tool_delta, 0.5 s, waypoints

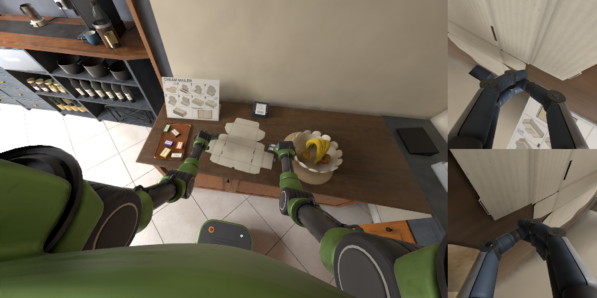R 331 909 542, -28 75 60, -82 -51 25, 0, tips 0 3 141, 12 1 144, -12 1 144. L -61 895 638, 51 67 54, -86 45 26, 0, tips 0 -2 141, 12 0 144, -12 0 144. Base. Camera 939, 0 86 51, 100 0 0

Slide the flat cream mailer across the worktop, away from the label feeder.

R532489494501498500500t500517489i500486492m500486492 L527517504499493502500t500478484i500518489m500518489 B500500500
